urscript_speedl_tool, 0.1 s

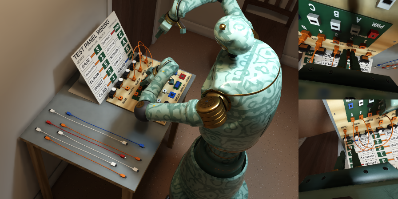R 154 1181 1457, -37 91 17, -42 0 -91, 20. L 89 1359 1277, -54 81 23, -41 -1 -91, 12. Base. Camera 1433, 7 76 65, 100 -9 0

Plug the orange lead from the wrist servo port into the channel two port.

speedl(in_tool([0.000, 0.000, 0.000, 0.00, 0.00, 0.00]), a=5) # right
rq_move(209) # right
speedl(in_tool([0.006, 0.006, 0.010, 0.00, 0.00, 0.00]), a=5) # left
rq_move(255) # left
set_base([0.000, 0.000, 0.00])
